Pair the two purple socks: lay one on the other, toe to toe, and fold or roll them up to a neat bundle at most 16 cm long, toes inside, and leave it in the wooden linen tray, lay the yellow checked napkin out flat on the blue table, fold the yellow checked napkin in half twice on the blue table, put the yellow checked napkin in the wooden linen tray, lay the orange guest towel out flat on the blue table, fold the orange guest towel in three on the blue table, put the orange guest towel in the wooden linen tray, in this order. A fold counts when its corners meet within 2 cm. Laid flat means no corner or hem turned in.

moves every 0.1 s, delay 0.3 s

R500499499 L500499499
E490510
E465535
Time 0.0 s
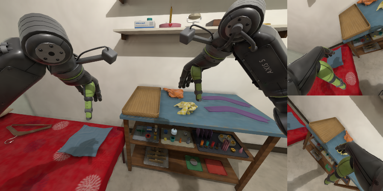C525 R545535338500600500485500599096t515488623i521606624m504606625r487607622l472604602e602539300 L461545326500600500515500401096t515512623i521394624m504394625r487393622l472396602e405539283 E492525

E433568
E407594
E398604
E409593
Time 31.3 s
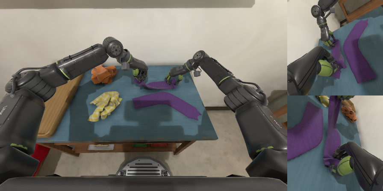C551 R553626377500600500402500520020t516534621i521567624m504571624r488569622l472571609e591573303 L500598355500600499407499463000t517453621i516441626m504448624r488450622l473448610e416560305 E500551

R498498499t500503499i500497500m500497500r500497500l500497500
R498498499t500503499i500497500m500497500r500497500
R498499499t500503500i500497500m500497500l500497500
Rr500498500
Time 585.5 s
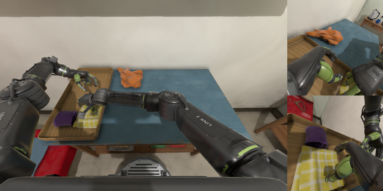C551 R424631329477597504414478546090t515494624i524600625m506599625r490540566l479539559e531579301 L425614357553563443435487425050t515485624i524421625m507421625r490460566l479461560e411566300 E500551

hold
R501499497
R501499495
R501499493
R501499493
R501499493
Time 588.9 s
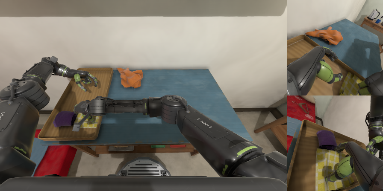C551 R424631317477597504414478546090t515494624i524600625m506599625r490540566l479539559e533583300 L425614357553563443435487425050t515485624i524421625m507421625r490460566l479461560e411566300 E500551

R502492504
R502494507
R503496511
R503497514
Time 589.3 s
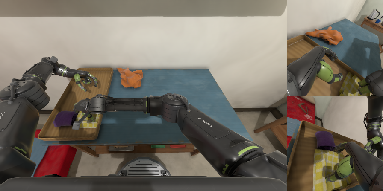C551 R425628319477597504414478546090t515494624i524600625m506599625r490540566l479539559e533582301 L425614357553563443435487425050t515485624i524421625m507421625r490460566l479461560e411566300 E500551

R502498517
R502498518
R502498518
R502498515
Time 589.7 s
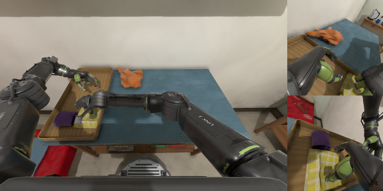C551 R425628326477597504414478546090t515494624i524600625m506599625r490540566l479539559e533580302 L425614357553563443435487425050t515485624i524421625m507421625r490460566l479461560e411566300 E500551

R502499511
R502500507
R501502504
R501505502
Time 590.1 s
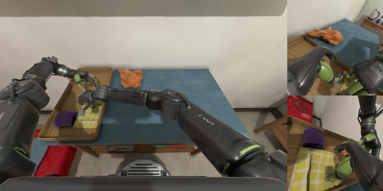C551 R426628332477597504414478546090t515494624i524600625m506599625r490540566l479539559e532578302 L425614357553563443435487425050t515485624i524421625m507421625r490460566l479461560e411566300 E500551

R501506501
R501506501
R501505500
R501502501
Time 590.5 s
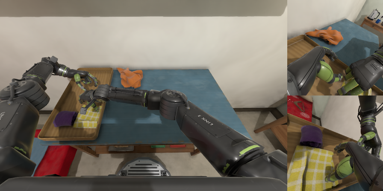C551 R426630334477597504414478546090t515494624i524600625m506599625r490540566l479539559e531579302 L425614357553563443435487425050t515485624i524421625m507421625r490460566l479461560e411566300 E500551

R501500502
R500498503
R499498503e494495499
R499499504
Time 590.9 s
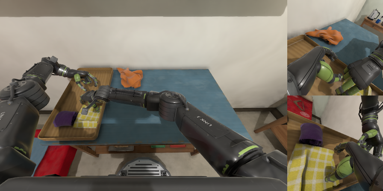C551 R426632334477597504414478546090t515494624i524600625m506599625r490540566l479539559e530579301 L425614357553563443435487425050t515485624i524421625m507421625r490460566l479461560e411566300 E500551

R500499504
R500498503
R500498502
hold
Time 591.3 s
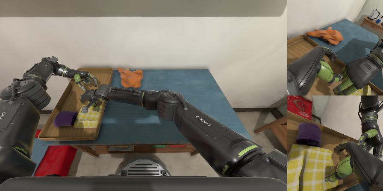C551 R425632336477597504414478546090t515494624i524600625m506599625r490540566l479539559e529578301 L425614357553563443435487425050t515485624i524421625m507421625r490460566l479461560e411566300 E500551

hold
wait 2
R501498499 L501495497
R501497499 L500492497
R500497500 L499490497
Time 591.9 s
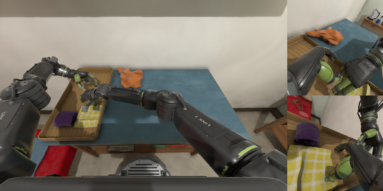C551 R424632337477597504414478546090t515494624i524600625m506599625r490540566l479539559e528578301 L425614357553563443435487425050t515485624i524421625m507421625r490460566l479461560e411566300 E500551

R500498501 L500489497
R501498502 L500488497
R501498502 L499488496
R501499502 L500490497
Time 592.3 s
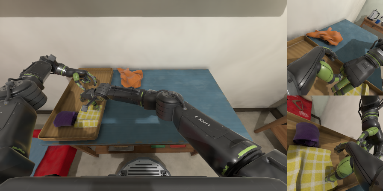C551 R424631338477597504414478546090t515494624i524600625m506599625r490540566l479539559e527578300 L424610356553563443435487425050t515485624i524421625m507421625r490460566l479461560e408564299 E500551

R501499502 L500492497
R501499502
R501498501 L501497497
R501498500
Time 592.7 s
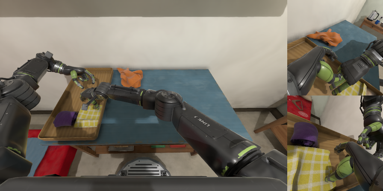C551 R424631339477597504414478546090t515494624i524600625m506599625r490540566l479539559e527577300 L423607356553563443435487425050t515485624i524421625m507421625r490460566l479461560e406562298 E500551

hold
L502498498
hold
hold
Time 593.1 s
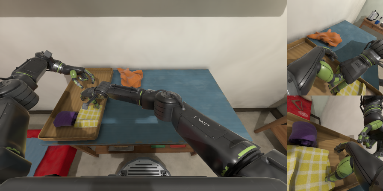C551 R424631340477597504414478546090t515494624i524600625m506599625r490540566l479539559e526577300 L423607356553563443435487425050t515485624i524421625m507421625r490460566l479461560e405562297 E500551

hold
hold
R501498498
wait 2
R502494498
R502489497
R502487497
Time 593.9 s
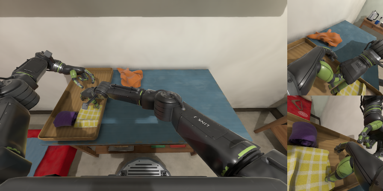C551 R424631340477597504414478546090t515494624i524600625m506599625r490540566l479539559e526577300 L423607356553563443435487425050t515485624i524421625m507421625r490460566l479461560e406562298 E500551

R502489497t500502500i500499500m500499500
R502493496498505500500t500501500
R503497495495511500500t500501500
R504499492494513500500t500501500i500499500m500499500
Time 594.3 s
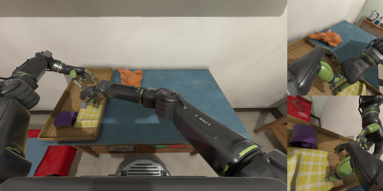C551 R424627339477597504414478546089t515495624i524599625m506599625r490540566l479539559e528576301 L423607356553563443435487425050t515485624i524421625m507421625r490460566l479461560e406562298 E500551

R504499489494513500500
R505499487495514501500t500506501i500497501m500497501r500500499e502502500
R506499486495514501500t500502500i500497500m500498500
R507499485494513500500t500505500m500497500
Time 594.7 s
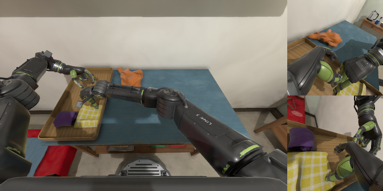C551 R425627337478597500422482560086t515496624i524598625m506598625r490540566l479539559e529577302 L423607356553563443435487425050t515485624i524421625m507421625r490460566l479461560e406562298 E500551

R506499484494513500500t500500499
R506499484494513500500t500504500i500499500m500497500
R506499485494514500500t499500500i499500500m500499500
R506499485494514500500t499499500i500499500
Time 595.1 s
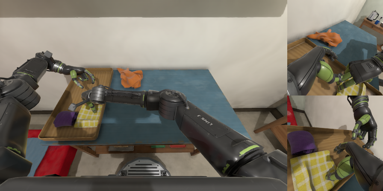C551 R427627331477597497436487576079t516501625i524595626m506595625r490540566l479539559e531579301 L423607356553563443435487425050t515485624i524421625m507421625r490460566l479461560e406562298 E500551

R505499485494513500500t499500500i500501500
R505500487494513500500t500500499i500498500m500499500
R504500488494513500500t501500500i500501500m500499500
R503499491494513500500t500505500i500497500m500497500
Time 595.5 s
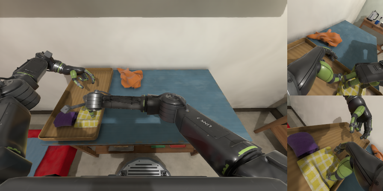C551 R430627324475597493455495589077t515501624i524594626m506593625r490540566l479539559e531582300 L423607356553563443435487425050t515485624i524421625m507421625r490460566l479461560e406562298 E500551

R503500493495512500500t500501500m500499500e493501497
R503502495498508500500
R502503496502503501500t500498500
R501506497503501501500
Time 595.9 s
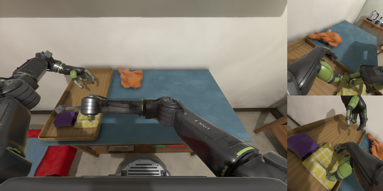C551 R431628321473596490472502596073t515503624i524593626m506591625r490540566l479539559e528584298 L423607356553563443435487425050t515485624i524421625m507421625r490460566l479461560e406563298 E500551

R501508497503500500500
R501509497503500501500
R501509497503500501500
R502508498503500501500
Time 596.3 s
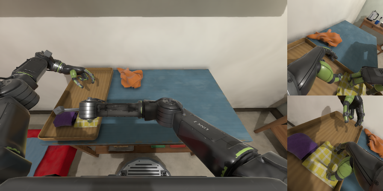C551 R431630320472596493477500597074t515502624i524591626m506591625r490540566l479539559e528585297 L423607356553563443435487425050t515485624i524421625m507421625r490460566l479461560e405562298 E500551

R501506498503501501500
R501503498
R501500499t500498500i500502500m500502500
R501499500
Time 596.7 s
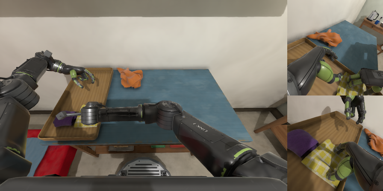C551 R431634319471596497477496597074t515502624i524591626m506591625r490540566l479539559e529588296 L423607356553563443435487425050t515485624i524421625m507421625r490460566l479461560e406562298 E500551

R501499501t500497500i500503500m500503500
R501499501500501500500t500497500m500503500
R501499502t500495500i500504500m500505500
R500499502500501500500m500505500
